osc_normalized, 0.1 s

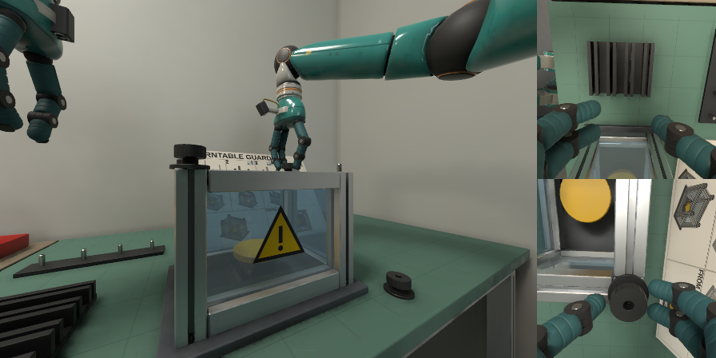R 576 -198 213, 0 0 -100, 97 25 0, 36, tips 0 -27 146, 12 27 146, -12 26 147. L 448 172 237, 0 0 -100, 99 13 0, 43, tips 0 31 145, 12 -30 146, -12 -30 146. Base. Head -17 0. Camera 187 -27 176, 96 -30 0, -30 -96 0

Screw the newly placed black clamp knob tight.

[0.000, 0.000, 0.000, 0.000, 0.000, 0.000, 0.57, 0.000, 0.006, 0.000, 0.000, 0.000, 0.000, 0.000, 0.000, 0.000, 0.000, 0.000, 0.000, 0.000, 0.000, 0.000, 0.31, 0.000, 0.000, 0.000, 0.000, 0.000, 0.000, 0.000, 0.000, 0.000, 0.000, 0.000, 0.000, 0.000, 0.000]
